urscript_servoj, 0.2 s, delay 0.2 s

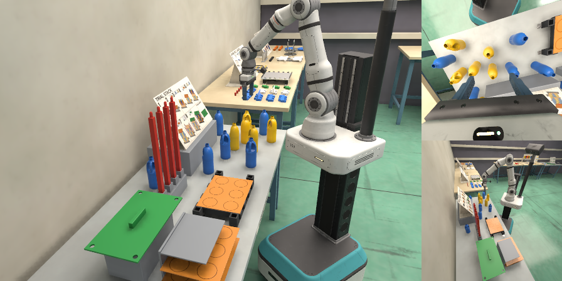R joints 78 11 121 0 48 -17, 150 -407 342, 0 0 -100, 87 50 0, 80. Torso joints 549. Base. Camera 1151 886 868, -45 -78 -43, -85 52 -5
servoj([1.3536, 0.1985, 2.1037, 0.0041, 0.8399, -0.3050])
rq_move(70)
set_torso([0.549])
set_base([0.000, 0.000, 0.0000])

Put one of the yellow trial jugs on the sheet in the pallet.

servoj([1.3738, 0.2045, 2.1147, 0.0042, 0.8228, -0.2068])
set_base([0.000, 0.000, 0.0001])
